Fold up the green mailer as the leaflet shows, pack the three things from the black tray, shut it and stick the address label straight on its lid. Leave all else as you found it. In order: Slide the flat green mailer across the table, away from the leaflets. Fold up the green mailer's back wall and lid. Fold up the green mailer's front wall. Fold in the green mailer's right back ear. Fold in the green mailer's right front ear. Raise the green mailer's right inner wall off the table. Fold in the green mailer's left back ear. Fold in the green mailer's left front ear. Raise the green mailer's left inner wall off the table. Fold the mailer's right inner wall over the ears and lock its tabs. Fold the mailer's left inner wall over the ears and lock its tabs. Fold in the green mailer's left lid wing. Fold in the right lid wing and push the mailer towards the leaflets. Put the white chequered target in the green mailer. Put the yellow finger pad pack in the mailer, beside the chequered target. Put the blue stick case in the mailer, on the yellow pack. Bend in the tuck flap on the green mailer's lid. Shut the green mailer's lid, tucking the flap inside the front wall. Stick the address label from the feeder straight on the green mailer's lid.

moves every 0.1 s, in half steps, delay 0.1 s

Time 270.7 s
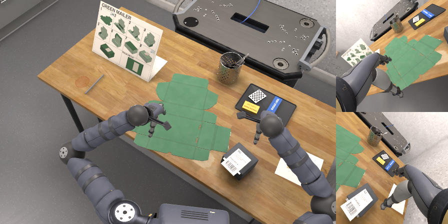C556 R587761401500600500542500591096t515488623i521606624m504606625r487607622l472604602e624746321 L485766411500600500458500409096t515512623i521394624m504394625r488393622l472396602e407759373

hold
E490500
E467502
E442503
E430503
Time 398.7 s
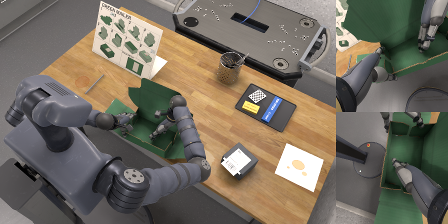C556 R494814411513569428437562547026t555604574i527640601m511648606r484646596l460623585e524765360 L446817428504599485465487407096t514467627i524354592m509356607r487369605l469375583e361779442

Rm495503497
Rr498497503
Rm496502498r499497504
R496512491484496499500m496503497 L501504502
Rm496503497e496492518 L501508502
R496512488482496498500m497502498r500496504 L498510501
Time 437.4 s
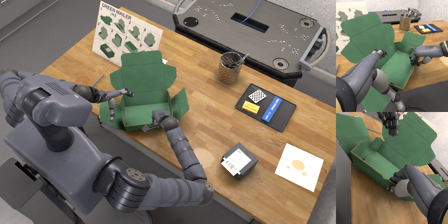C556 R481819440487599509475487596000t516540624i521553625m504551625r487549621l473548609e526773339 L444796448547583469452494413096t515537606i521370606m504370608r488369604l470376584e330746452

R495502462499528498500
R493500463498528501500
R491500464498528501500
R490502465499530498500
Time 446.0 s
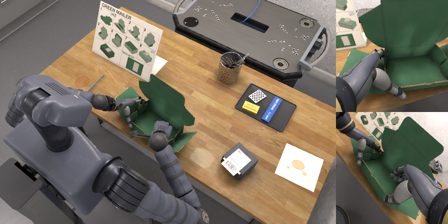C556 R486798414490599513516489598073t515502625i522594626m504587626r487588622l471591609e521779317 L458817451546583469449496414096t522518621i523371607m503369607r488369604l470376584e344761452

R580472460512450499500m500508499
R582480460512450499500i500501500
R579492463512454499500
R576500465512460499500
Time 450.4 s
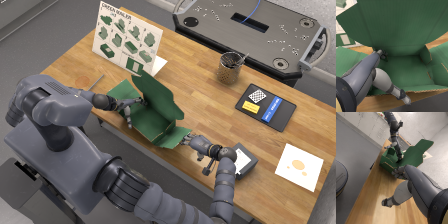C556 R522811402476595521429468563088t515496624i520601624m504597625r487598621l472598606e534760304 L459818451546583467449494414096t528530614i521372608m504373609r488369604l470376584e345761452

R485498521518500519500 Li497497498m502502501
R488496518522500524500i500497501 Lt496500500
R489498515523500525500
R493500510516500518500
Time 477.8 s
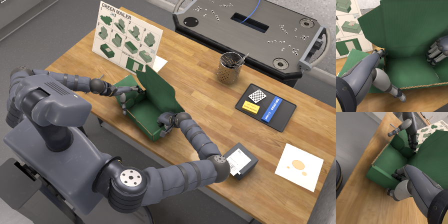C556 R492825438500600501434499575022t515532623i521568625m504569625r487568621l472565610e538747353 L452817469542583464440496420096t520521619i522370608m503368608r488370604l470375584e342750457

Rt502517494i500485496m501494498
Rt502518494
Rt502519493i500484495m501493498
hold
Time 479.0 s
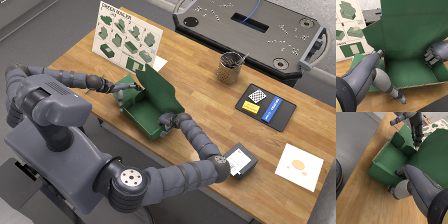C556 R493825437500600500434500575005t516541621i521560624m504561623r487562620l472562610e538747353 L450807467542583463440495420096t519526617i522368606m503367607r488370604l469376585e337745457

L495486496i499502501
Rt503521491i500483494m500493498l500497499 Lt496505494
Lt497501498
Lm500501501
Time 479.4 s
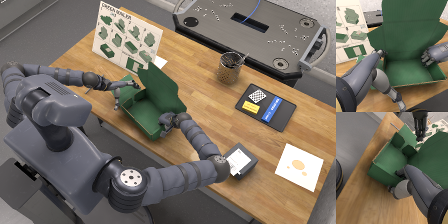C556 R493825437500600500434500575004t516540621i521559624m504560624r487562620l472560610e538747353 L448802466542583463440495420096t517537606i521370607m503369608r488370604l469375583e335742457

Lt511492505i500498499m500500501
Lt542467511i502494497m501494501r499498499l500500501
Lt563433501i504491494m501487499r498494499l498501501
Lt554407479i505490492m501484496r496489495l494502502
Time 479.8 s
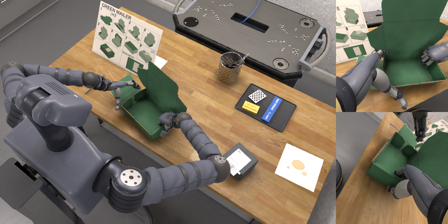C556 R493825438500600500434500575004t516540622i522558625m504559624r487561620l472560609e538747353 L448802466542583463440495420096t532527613i522367605m504367608r488369604l469374583e335742457

Lt512400462i503495495m500488496r496490495l492501501
Lt481425465i502496496m500494498r497495497l493499498
Lt470459482
Lt481485496m500498499r499498499
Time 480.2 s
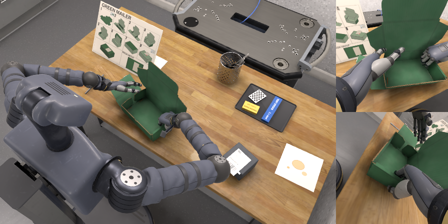C556 R493825438500600500434500575004t516540622i522558625m504559624r487561620l472560609e538747353 L448802466542583463440494420043t577412579i526358598m504350604r483357599l462378587e335742457

Lt489494500m500497498
L496496501506516505500m500498498r500499499
L490490500512536513500t497499500
Rt502522490m501493496r500499500 L488488501517546520500
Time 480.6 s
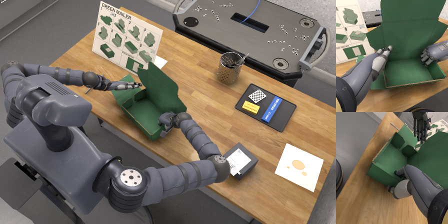C556 R493825438500600500434500575004t516540622i522558625m504559624r487561620l472560609e538747353 L448802466539584462436495423030t556396574i527357597m504347602r482355598l461378587e335741458

L488488501517548520500
L487488499517548520500
L487488499517548520500
L487488499517548520500
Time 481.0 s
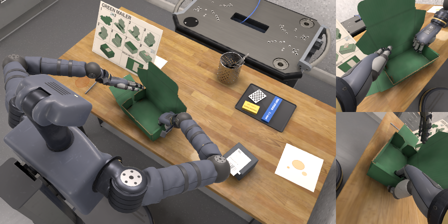C556 R493825438500600500434500575004t516540622i522558625m505559624r487561620l472560609e538747353 L444800466513592464415492449030t556396574i527357597m504347602r482355597l460378586e339735461

L487490499518548519500e526484516
L488490497518548519500
L488490497518546522500
L486490495518546522500
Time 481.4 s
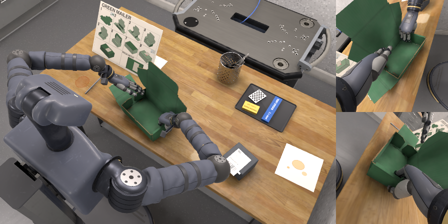C556 R493825438500600500434500575004t516540622i522558625m505559624r487561620l472560609e538747353 L440797466488597477403484481030t556396574i527357597m504347602r482355597l460378586e344732465

L485490496517548520500
L490490493516544518500
Rt502521491i498483493r500499500l501498500 L497492485514538519500
L507492473513530518500
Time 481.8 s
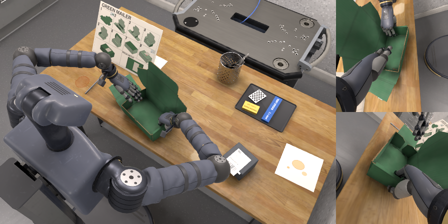C556 R493825438500600500434500575004t516540622i522558625m505559624r487561620l472560609e538747353 L436795465469595497405470511030t556396574i527357597m504347602r482355597l460378586e350731467

L521494458511520515500
L538496440508508514500e571496516
L549498428505498514500
L557500419503492510500
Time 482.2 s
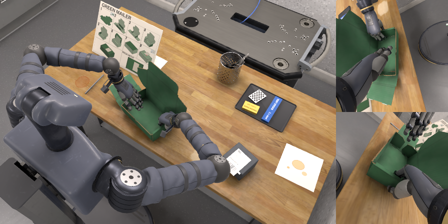C556 R493825438500600500434500575004t516540622i523558625m505559624r487561620l473559610e538747353 L440794457458590510413457523030t556396574i527357597m504347602r482355597l460378586e362730470

L562506416500490507500
L565514416501492504500
L563520420501494504500
L540516446
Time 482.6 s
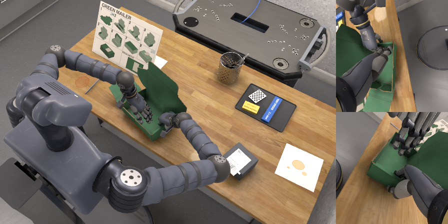C556 R493825438500600500434500575004t516540622i523558625m505559624r487561620l473559610e538747353 L453795439452587509414451517030t556396574i527357597m504347602r482355597l460378586e383733471

L515506479500498500500
hold
Rr501498500 L498500501
Rt501519492i497484493
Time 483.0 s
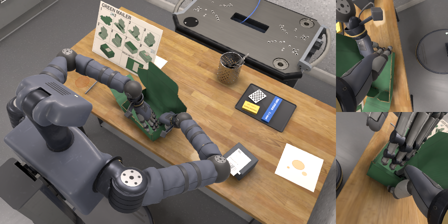C556 R493825438500600500434500575004t516540622i523558625m505559624r487560620l473559610e538747353 L458797432450586508415450515030t556396574i527357597m504347602r482355597l460378586e391736469

Rt500513495i497487495m500495498r500499500 L497510502e494498502
Rt500509497i498489496m500496498 L489522505e488504501
R498504501t500507498i500491497 L484528509e483510500
R498504501500498500500t500506498i500492497m500497498 L483530507e483512500
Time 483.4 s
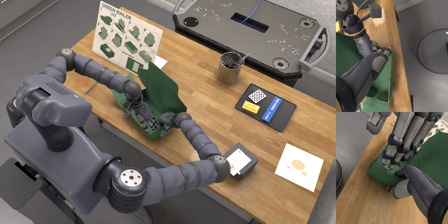C556 R493825438500600500434500575005t515539622i520558625m505559624r488560621l472559610e538747353 L457799432451587508415450515030t556396574i527357597m504347602r482355597l460378586e390736469

Rt500506498i500493497m500498499 L485530506
R498504501t500506498i500494498m500499500 L486530505
Ri500495498 L489522505
Rt501507498r500501500 L494518505i498502503
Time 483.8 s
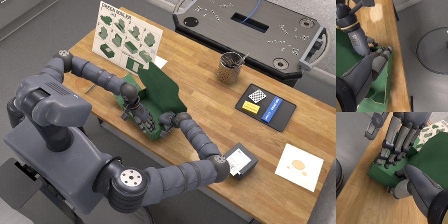C556 R493825438500600500433500575006t515537623i521557624m505558623r488559621l473558609e538747353 L454805434452588508414452516031t556396574i528354594m504347602r482355597l460378586e386738469

Li498503504
Ri500495499 Li497504505
Rt501509498l500499500 L498508501
R498504501t502518493i499490496m500496498r500499500 L498484501i497505506
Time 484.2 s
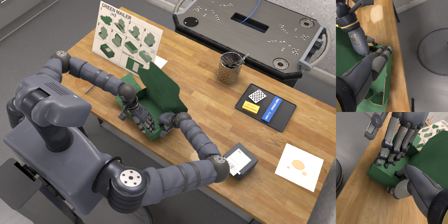C556 R493825438500600500433500575006t515537623i521557624m505558623r488560621l473558609e538747353 L454806434454589507413454516031t556396574i529353592m504347602r482355597l460378586e384739469

R498508501t503526488i499485493m500494497r500498500l500498499 L498452504i497505506
Ri499485494 L496436522500492490500i499503504
Rm500494498r500498500 L490442544498480467500i501500500
L493456562496474454500
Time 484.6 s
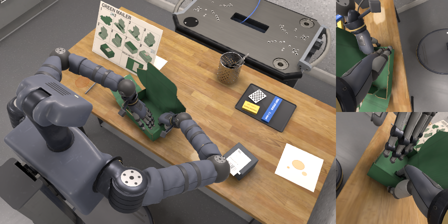C556 R493825438500600500433499574004t515539623i520557624m504558623r488559621l473558609e538748353 L454797436456589507412455514029t556396574i525358598m504347602r482355597l460378586e381735471

Rr500498499 L505470568496476451500i501499498
Rr500498499l500499500 L523482570500478456500
L539492571502480462500e456506490
L548500566501484470500e486508495
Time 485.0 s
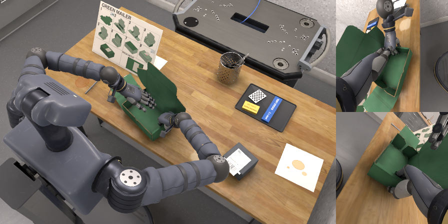C556 R492825438500600500433500574004t515539623i520557625m504558623r487558621l472557609e538748353 L456790449489599500401489497029t556396574i526357597m504347602r482355597l460377586e360735469

L549506561501488477500e509512499
L551512554501494487500
L552516549501498494500
L551518547
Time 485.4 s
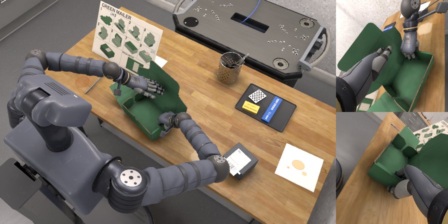C556 R492825438500600500433500574004t515539623i520557625m504558623r487558621l472558609e538748354 L467791463506600500401506488029t556396574i526357597m504347602r483355598l460377586e361737469

L549518544r498500500
Rt503524489i500483493l500499500 L517502517
L476482480r496499499
R502504496 L444476454r496499499
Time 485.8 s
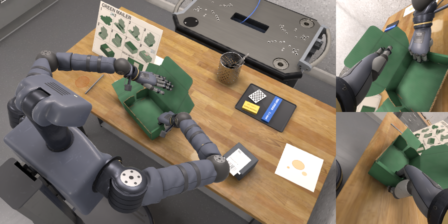C556 R492825438499600501433499575004t515539623i520558625m504558623r487558620l472557609e538748354 L475794470507600500401507488029t556396574i526357597m504347602r484356598l460377586e368738469

R502500496 L431480442500498500500r497499498
R504500495499498498500 L421490441498496501500r499500499
R505500494500496500500 L414496446498492504500r501500500e423484482
R507500493500494500500 L408500448497490507500
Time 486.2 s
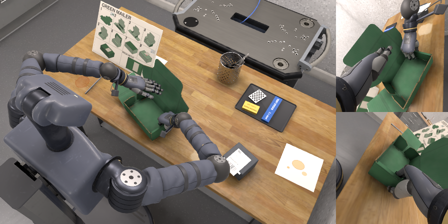C556 R493825438500600500433500574004t515539623i519558625m504558623r487558620l472556609e538747353 L461789459507600501401507487029t556396574i526357597m504347602r481355597l460377586e354737467

R509500489500494500500l500499500 L409500450499490506500
R514500485500492500500 L408500451499490506500
R516500481500488500500 L409500452497490507500
R518500480500486500500 L411502463497492507500r501500500
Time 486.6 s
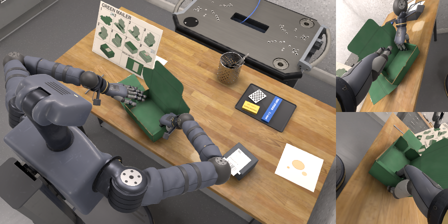C556 R495825435500600500429500571004t516539623i519558625m504557623r487557620l473556609e539747351 L441789448504600501402504479029t556396574i526357597m504347602r482355597l460377586e337733461

R518500480499486498500 L412506477497496507500
R518500480499486498500 L413510496
R516500478500486500500 L416512514497502507500
R516500478500486500500t501524489i501482492 L419516534497504507500
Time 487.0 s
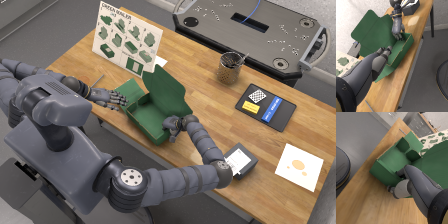C556 R498825431500600500422500563004t516539623i519558625m504557623r488557620l473555609e540748348 L422790443500600500403500475029t556396574i526357597m504347602r483355597l460377586e320725450

R518500480500486500500 L421518552497506507500
R518500480500486500500 L423520561497508507500
R516500481500488500500e506494491 L424520562499510506500
R511500487500492500500t500524489i497484493 L447512543
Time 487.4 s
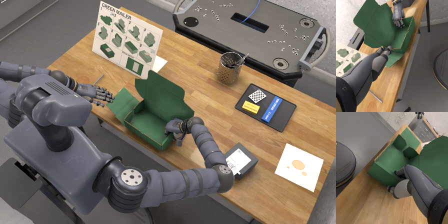C556 R502825426500600501416500554004t517539623i523557625m504557623r487557620l472556609e541748344 L404794453495600498402495479029t556396574i526357597m504347602r483355597l460377586e309715438

L479504515
R502500499
hold
hold
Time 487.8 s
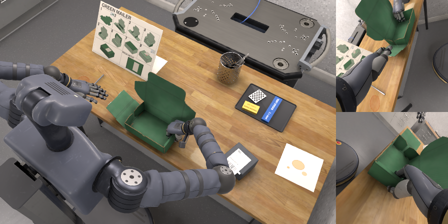C556 R504825425500600501414500551004t516539623i521557625m504557623r487557620l472556609e542747343 L397796458494600498402494482029t556396574i526357597m504347602r483355597l460377586e307713435

hold
hold
R499498498
hold
hold
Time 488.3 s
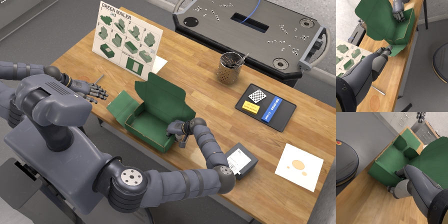C556 R503825425500600501414500551004t516539623i521557625m504557623r487557620l472556609e542747343 L397796458494600498402494482029t556396574i526357597m504347602r483355597l460377586e307713435

R500498497500504500500t499520491i499486494m500495498l501500500
R499494496500508500500t500509497i500494498m500498499
R498492497500508500500t500499500i500501500m500501500r500501500l500501500
R499488498500508500500t500498500i500502500m500502500r500502500l500502500
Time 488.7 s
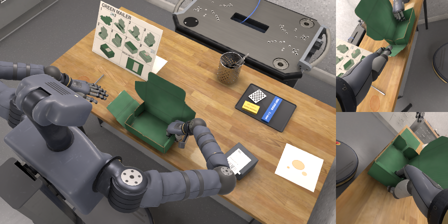C556 R503824424500600501416500554005t516538623i521558625m504558624r487557620l473556609e542747342 L397796458494600498402494482029t556396574i526357597m504347602r483355597l460377586e307713435

R502460499t500498500i500503500m500503500r500503500l500502500
R502426499500502500500t500497500i500504500m500504500r500504500l500502500
R502410499t500490500i500509500m500509500r500509501l500509500e517454490
R499418498t499490501m500507501r500508501e514456492
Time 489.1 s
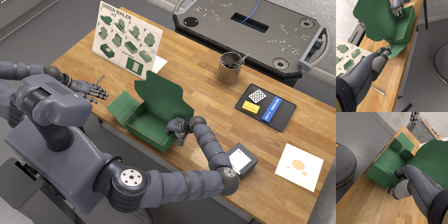C556 R504816424500600501418500557011t516535623i521561625m504561624r487561620l472559610e544742340 L397796458494600498402494482029t556396574i526357597m504347602r483355597l460377586e307713435

R500450500m500505501r500506501l501508500
R500482500498500501500m500502501l500506500
Rt500498500
Rt500499500r500501500
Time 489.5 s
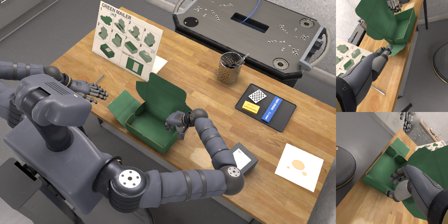C556 R503804424500600500418500557028t515525624i521569625m504568625r487569621l473569610e546736339 L397796458494600498402494482029t556396574i526357597m504347602r483355597l460377586e307713435

Ri500501500
Rt515505500i500511501m500506502r500501500
Rt540525492i502536497m500523504r499512502l499505500
Rt550544477i504558484m500555497r497540499l495515498
